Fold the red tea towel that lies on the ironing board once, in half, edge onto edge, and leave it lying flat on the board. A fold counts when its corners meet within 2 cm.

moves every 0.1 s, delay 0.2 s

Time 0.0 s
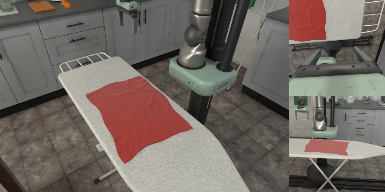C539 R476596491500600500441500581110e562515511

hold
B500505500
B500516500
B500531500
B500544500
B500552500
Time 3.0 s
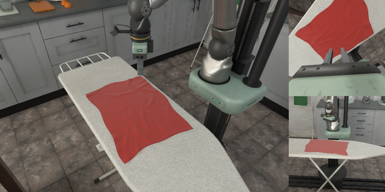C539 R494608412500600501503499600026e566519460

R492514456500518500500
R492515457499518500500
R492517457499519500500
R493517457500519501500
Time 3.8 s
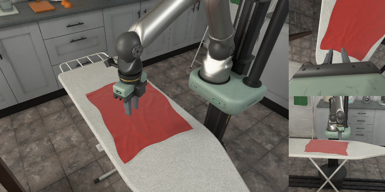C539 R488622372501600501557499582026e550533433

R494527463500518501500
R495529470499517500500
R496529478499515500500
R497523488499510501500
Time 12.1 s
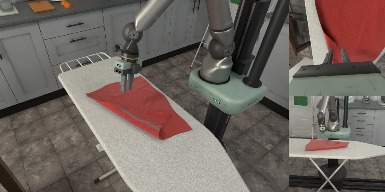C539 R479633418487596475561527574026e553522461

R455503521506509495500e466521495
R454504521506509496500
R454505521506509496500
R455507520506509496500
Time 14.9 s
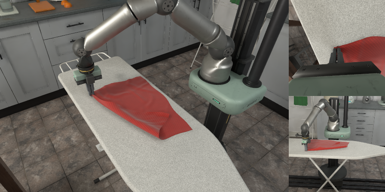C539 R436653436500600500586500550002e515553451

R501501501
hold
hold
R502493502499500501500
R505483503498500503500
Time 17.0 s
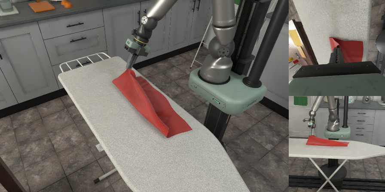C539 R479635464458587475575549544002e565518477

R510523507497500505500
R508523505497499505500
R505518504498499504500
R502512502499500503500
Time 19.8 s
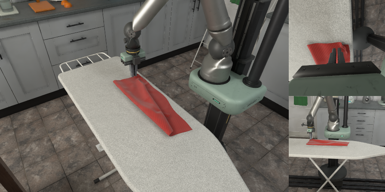C539 R483649467503600501586497551006e545526466

R505502502500500501511
R506501503500500500500
R506502503500500500511
R507501504
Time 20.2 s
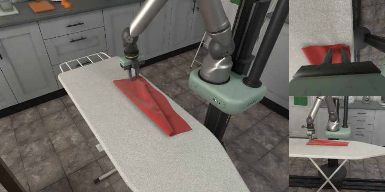C539 R484653468505600503586494551029e542527465

R505501503
R504500502500500499500
hold
R501499501
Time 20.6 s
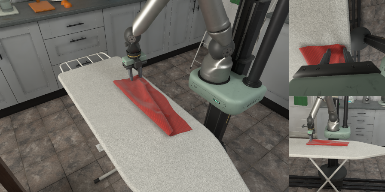C539 R486653469504600503586495551040e544526466

hold
R500500500
hold
hold
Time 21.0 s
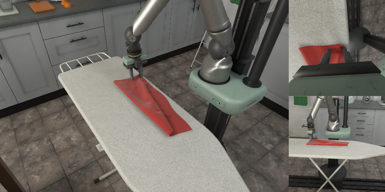C539 R487652470505600503586494551040e544526466

hold
R501491497500500500490
R504481492500499500500
R509474481500496500500
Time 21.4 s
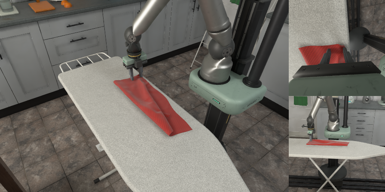C539 R487652469505600503586494551040e544526466

R514473469499493500500
R518477460499489501500
R521482456499487501500
R522487454499487500500
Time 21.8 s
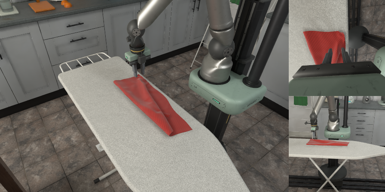C539 R492641459504600503582495557030e554522465

R521490454499486500500
R521492453499486501500
R522494453499487501500
R522497453499487500500
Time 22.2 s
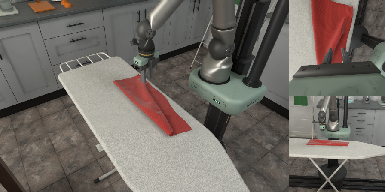C539 R501636441503600503570496572030e564519464

R521498453499486500500
R522501453498486500500
R522503454498487500500
R520507457499488501500
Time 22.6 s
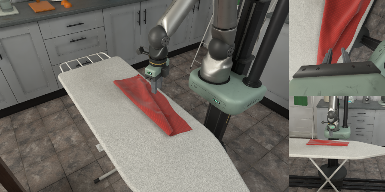C539 R512634418501600502551498586030e567518461

R517509463499489501500
R511511476499493500500
R505510487499496500500
R502506495
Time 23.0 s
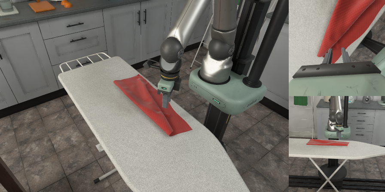C539 R521637401500600501535499594030e566520454

R501502499
hold
hold
R501501504500503500496
R502503507500506500500
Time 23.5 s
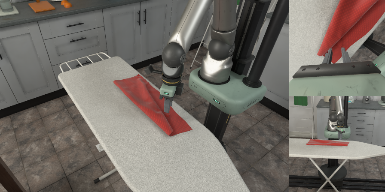C539 R522640399500600500533500594030e564521451

R502511508500510500500
R502519507500514500500
R501522505500514500500
R500520503500511500500
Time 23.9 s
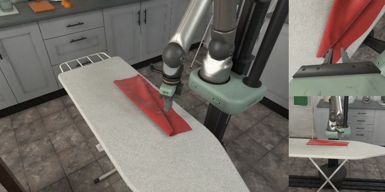C539 R522642401500600500541500591026e564521451

R500514501500506500500
R501509500500502500500
R500507500
R500506500500500500494
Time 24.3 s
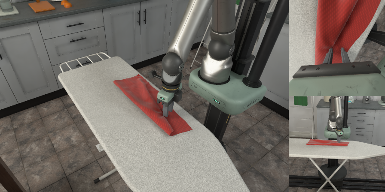C539 R523650403500600500556500583026e561523447

R499503499
R499501498500500500494
R498500497
R498500497500500500495
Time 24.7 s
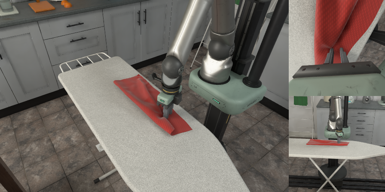C539 R523653402500600500556500583020e560524446

R498500497
R498500497500500500495
R498500497
R498500498
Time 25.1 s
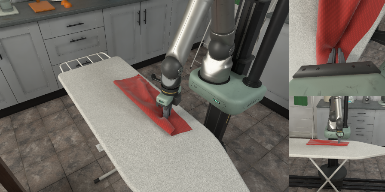C539 R522653401500600500556500583008e559524445

hold
hold
hold
hold
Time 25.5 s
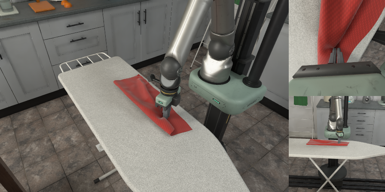C539 R521653400500600500556500583002e559525445

Re507500492
Re512500487
Re513501488
Re512502489
Re512502488
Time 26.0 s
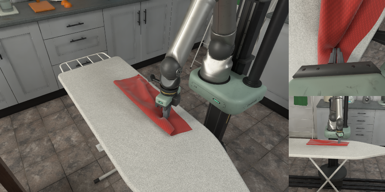C539 R521653400500600500556500583002e562524442

Re513502487
Re513503487
Re513503487
Re513504486
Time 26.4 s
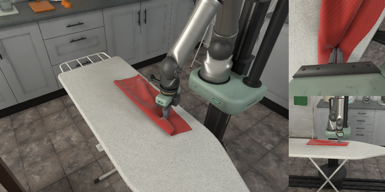C539 R521653400500600500556500583002e567525437

Re514505486
Re515506485
R499498498499501501500e514503490
R497492496498503503500
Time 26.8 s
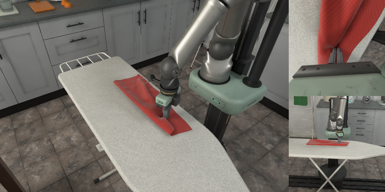C539 R521653400500600500556500583002e573527431

R495483495497506505500
R494475492495510508500
R494470489493512510500
R494468488493512510500
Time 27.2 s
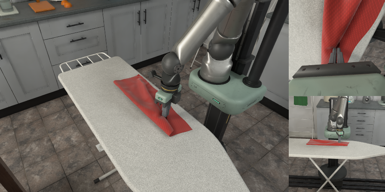C539 R519647398494600496562507578002e579526431

R495468488493513510500
R499468486493513510500
R505471485493513511500
R513479485493513511500e526496515
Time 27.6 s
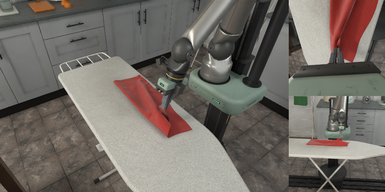C539 R517633393478597488573525563002e587521441

R521491486494513510500
R525507490494513510500
R527520493493513510500
R524525497492512511500
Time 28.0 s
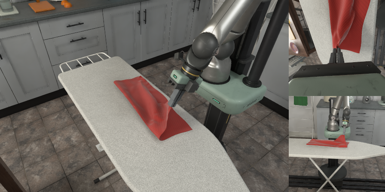C539 R524626387460590484579543545002e599520447

R520528499493511510500
R519530499495508507500
R517530499497505504500
R514528500
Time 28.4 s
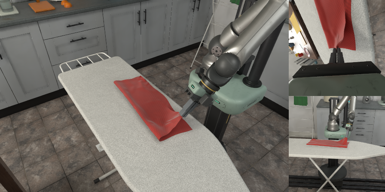C539 R534637386444581483577559525002e622530437

R511524500
R508517500
R505510500
R502504500
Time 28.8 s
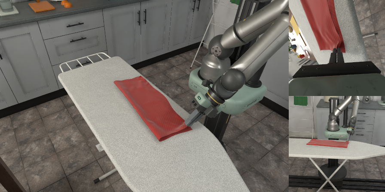C539 R540649386441579483576561521002e630539429

hold
R500500500
hold
R499499500500501500512
R497497499
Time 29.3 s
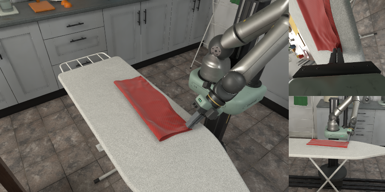C539 R541651386442580483577561522002e630540427

R497496499501500497500
R500495500502500491500
R503494501503500487500
R505494502504500485500
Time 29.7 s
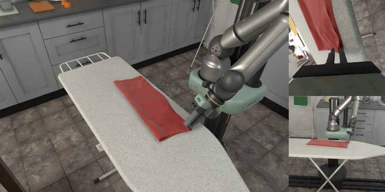C539 R540649385445582485579557522014e628538428

R505493502504500484500
R504493501504500485500e461482514
R503493501504500485500e465487511
R501493500504500486500e472492506
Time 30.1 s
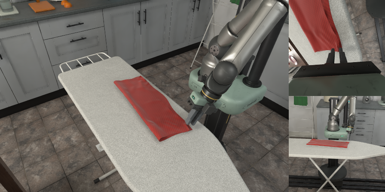C539 R542646386465593490590537525014e612528433

R500493500503499489500e479495502
R499496500502499492500e486497500
R497499499501500493494
R490502497502501492500
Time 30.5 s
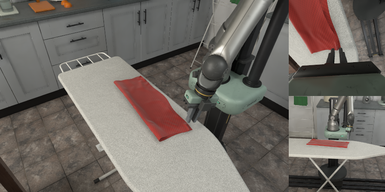C539 R542643386482598495595518527014e600524436

R487508497503500490500
R489518497503500487500
R494523498503500487500
R498519499502500492500
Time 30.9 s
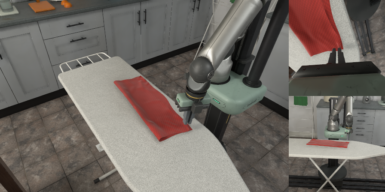C539 R539646385496600499596504527006e593526431

R502511500500500498511
R504504502
R505501502500500500511
R507501502
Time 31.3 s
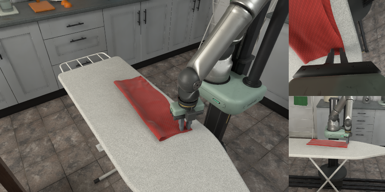C539 R538653385506600501596494527017e586531422

R506501501500500500512
R507501502
R506501502
R504500501
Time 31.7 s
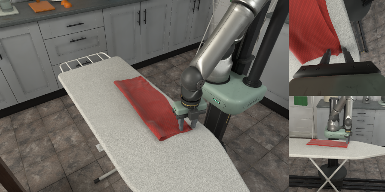C539 R541653386506600501596494527041e587530424

R501499500
hold
hold
hold
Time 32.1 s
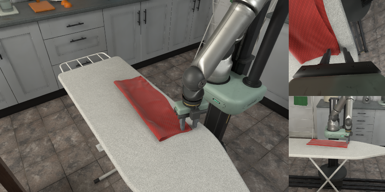C539 R542653386506600501596494527041e588529425

R498491503500500500485
R496482508
R490477520500499500500
R483476530
R478479537500498501500
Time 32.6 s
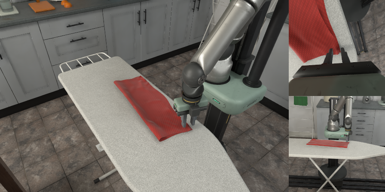C539 R541648388506600501596494527026e588527428

R476484540500496501500
R476488542500496501500
R475490543500496501500
R475492543500496501500
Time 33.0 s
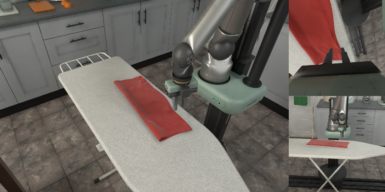C539 R533640400505600501595495530026e584521442

R475494543500496501500
R475495543500496501500
R475496543501496501500
R474498543501496501500
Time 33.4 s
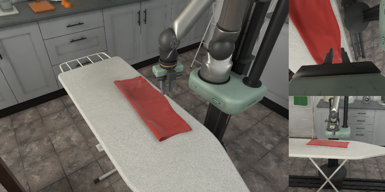C539 R520636422504600500593496537026e579518452

R475499543500496501500e490502499
R475500543500496501500
R475502543500496501500
R474504543500496501500
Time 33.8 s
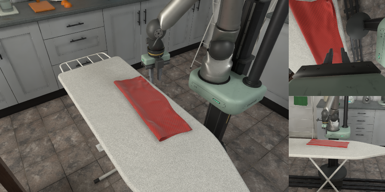C539 R509634441503600500591497542026e575518455

R475506543500496501500
R478508539500497501500
R481511533500497501500
R487512522
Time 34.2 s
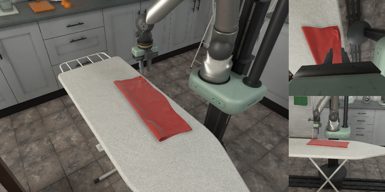C539 R497636460502600500588499548026e566520452

R493511511501499501500
R498506504
R500502501
hold
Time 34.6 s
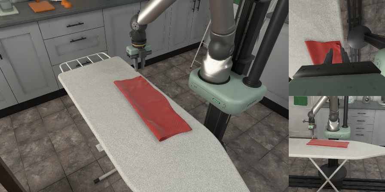C539 R491641470501600500586500551026e557523450

hold
hold
R502519500500500500497
R504535500
R503528501
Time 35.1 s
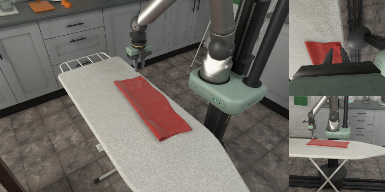C539 R491641470500600500586500551026e556524450

R501511501500500501495
R499503500
R498501498500500500495
R497500498
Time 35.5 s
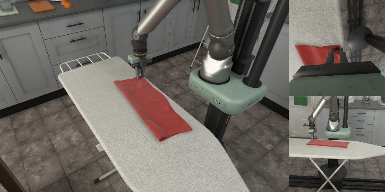C539 R492652471500600500586500551018e549527448

R497500498500500500496
R498500499
R498500499500500500495
R497500499
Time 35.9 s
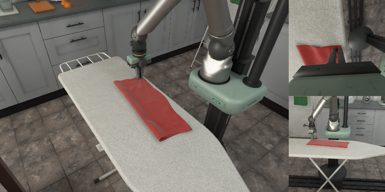C539 R491652470500600500586500551007e549528447

R497500499
R498500499
hold
hold
